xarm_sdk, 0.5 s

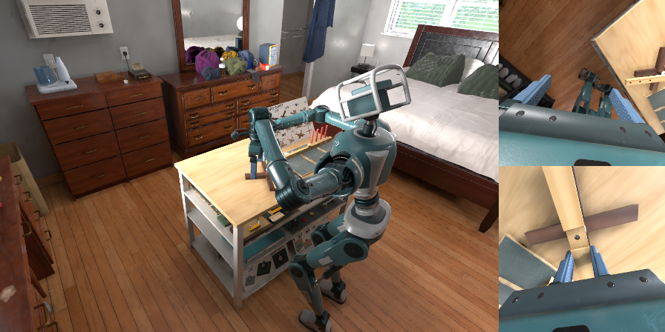R 537 -81 110, 0 0 -100, 72 69 0, 30. L 309 382 387, 0 0 -100, 39 -92 0, 110. Base. Camera -181 1126 978, 48 -68 -55, -81 -59 3
right.set_servo_cartesian([537.0, -80.7, 109.5, 179.8, -0.1, 133.8])
right.set_gripper_position(230)
left.set_servo_cartesian([309.5, 381.6, 386.9, 179.9, 0.1, 22.9])
left.set_gripper_position(850)
base.move(0.0, 0.0, 0.0)

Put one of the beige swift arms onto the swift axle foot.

right.set_servo_cartesian([535.1, -82.9, 101.9, 176.2, 0.1, 133.8])
right.set_gripper_position(0)
left.set_servo_cartesian([309.3, 381.6, 387.0, 179.9, 0.1, 22.9])
base.move(0.0, 0.2, 0.0)
